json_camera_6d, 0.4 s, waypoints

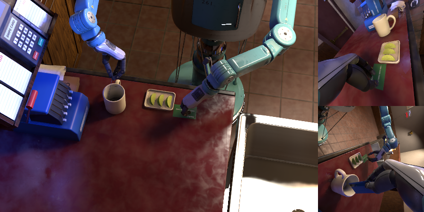R -160 -108 1716, -11 82 56, 99 11 2, 0, tips 15 42 124, 21 50 125, 3 52 125. L 117 5 1827, -2 37 93, 82 -53 23, 16, tips 15 -31 124, 21 -62 125, 4 -63 125. Camera 1612, 0 -51 -86
{"right": {"position": [-0.160, -0.108, 1.716], "rotation": [0.044, -0.559, 0.828, 0.993, 0.114, 0.024], "gripper": 0.000, "thumb": [0.015, 0.042, 0.124], "index": [0.021, 0.050, 0.125], "middle": [0.003, 0.052, 0.125]}, "left": {"position": [0.117, 0.005, 1.827], "rotation": [-0.576, -0.763, 0.293, 0.817, -0.529, 0.230], "gripper": 0.016, "thumb": [0.015, -0.031, 0.124], "index": [0.021, -0.062, 0.125], "middle": [0.004, -0.063, 0.125]}}

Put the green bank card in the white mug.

{"right": {"position": [-0.158, -0.087, 1.754], "rotation": [0.098, -0.529, 0.843, 0.995, 0.055, -0.081], "gripper": 0.000, "thumb": [0.020, 0.073, 0.107], "index": [0.018, 0.027, 0.113], "middle": [0.005, 0.040, 0.118]}, "left": {"position": [0.116, 0.011, 1.836], "rotation": [-0.576, -0.763, 0.293, 0.817, -0.529, 0.230], "gripper": 0.017, "thumb": [0.015, -0.032, 0.125], "index": [0.021, -0.062, 0.125], "middle": [0.004, -0.062, 0.125]}}
